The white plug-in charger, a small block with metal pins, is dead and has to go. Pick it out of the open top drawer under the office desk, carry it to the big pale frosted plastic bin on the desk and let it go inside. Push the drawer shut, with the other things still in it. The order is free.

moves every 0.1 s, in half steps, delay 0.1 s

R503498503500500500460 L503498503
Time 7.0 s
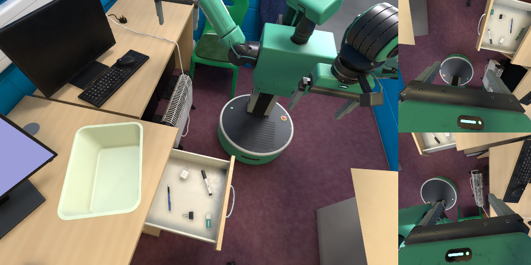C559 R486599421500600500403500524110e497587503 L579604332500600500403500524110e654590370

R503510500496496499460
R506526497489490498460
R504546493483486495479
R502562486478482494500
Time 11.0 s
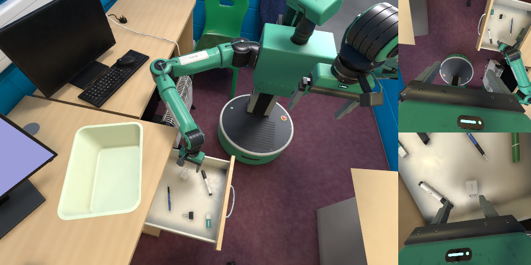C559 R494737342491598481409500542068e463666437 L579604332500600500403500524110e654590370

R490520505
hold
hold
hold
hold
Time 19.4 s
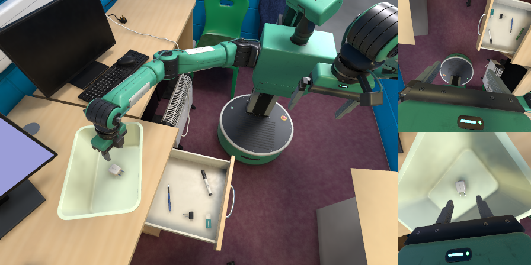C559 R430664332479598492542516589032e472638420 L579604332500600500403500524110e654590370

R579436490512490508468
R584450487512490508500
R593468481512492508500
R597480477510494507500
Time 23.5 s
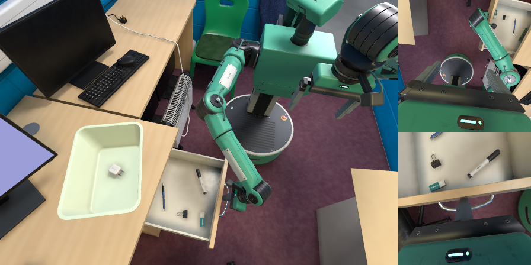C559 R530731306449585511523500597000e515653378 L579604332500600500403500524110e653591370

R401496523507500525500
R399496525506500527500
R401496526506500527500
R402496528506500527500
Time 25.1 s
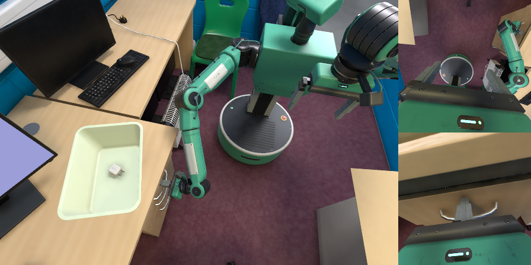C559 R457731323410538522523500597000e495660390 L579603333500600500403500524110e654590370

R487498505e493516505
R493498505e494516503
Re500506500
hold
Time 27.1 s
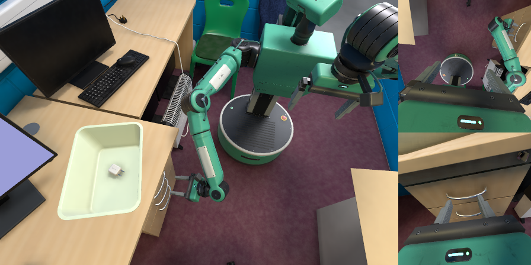C559 R477725319410538521523500597060e502658385 L579604333500600500403500524110e654590370

hold
hold
hold
hold
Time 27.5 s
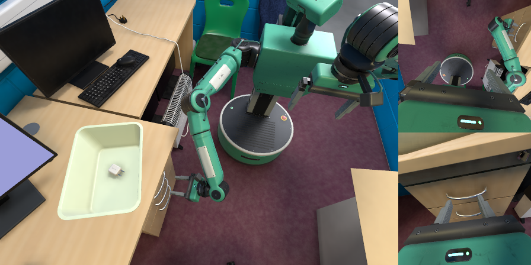C559 R477725319410538521523500597060e502658385 L579604333500600500403500524110e654590370

done
